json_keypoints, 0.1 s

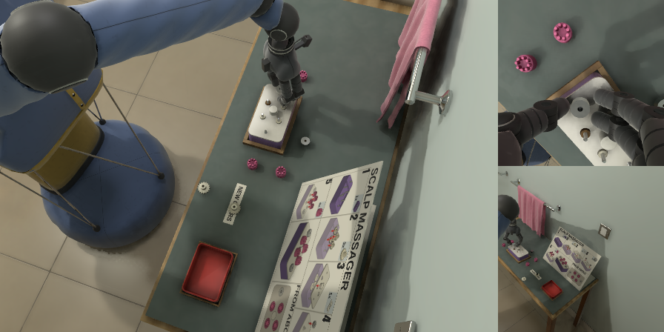R 660 329 86, 0 1 -100, 86 -51 0, 28, tips 0 -26 176, 15 25 178, -15 24 178. Camera 942 -239 1114, -23 30 -93, 87 48 -5
{"arm": {"points": [659.3, 328.4, 205.8, 639.3, 341.6, 85.8, 680.3, 317.3, 85.8], "thumb": [0.0, -25.8, 176.2], "index": [15.2, 24.7, 178.1], "middle": [-15.2, 23.9, 177.5]}}

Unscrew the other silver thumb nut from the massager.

{"arm": {"points": [657.8, 329.9, 205.6, 645.6, 349.8, 85.4, 671.8, 309.4, 85.7], "thumb": [0.0, -25.8, 176.3], "index": [15.2, 25.5, 178.4], "middle": [-15.2, 24.5, 177.7]}}
